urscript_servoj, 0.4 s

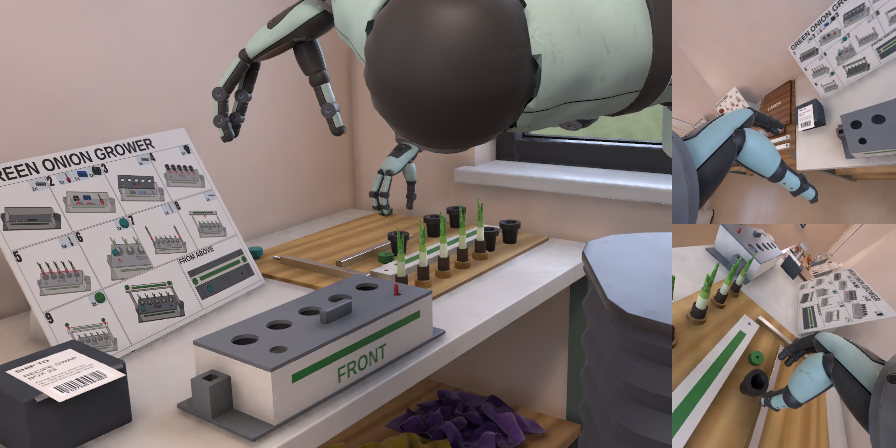R joints 18 61 5 55 121 -98 -47, 416 -573 99, 0 1 -100, 68 73 1, 50, tips 12 8 105, 20 70 106, 5 71 105. L joints 71 48 -43 119 103 -131 119, 458 114 334, 0 0 -100, -100 0 0, 81, tips 13 10 103, 18 -89 104, 3 -90 105. Torso joints 358. Base. Camera 294 807 421, 16 -96 -25, -99 -16 -5
servoj([0.3118, 1.0589, 0.0953, 0.9514, 2.1140, -1.7099, -0.8230]) # right
rq_move(97) # right
set_thumb([0.012, 0.008, 0.105]) # right
set_index([0.020, 0.070, 0.106]) # right
set_middle([0.005, 0.071, 0.105]) # right
servoj([1.2459, 0.8366, -0.7524, 2.0789, 1.8036, -2.2855, 2.0703]) # left
rq_move(0) # left
set_thumb([0.013, 0.010, 0.103]) # left
set_index([0.018, -0.089, 0.104]) # left
set_middle([0.003, -0.090, 0.105]) # left
set_torso([0.358])
set_base([0.000, 0.000, 0.0000])

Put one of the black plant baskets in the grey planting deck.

servoj([0.2959, 1.0290, 0.0966, 0.9390, 2.0631, -1.6504, -0.8476]) # right
rq_move(98) # right
set_index([0.020, 0.071, 0.106]) # right
set_base([0.000, 0.000, 0.0001])
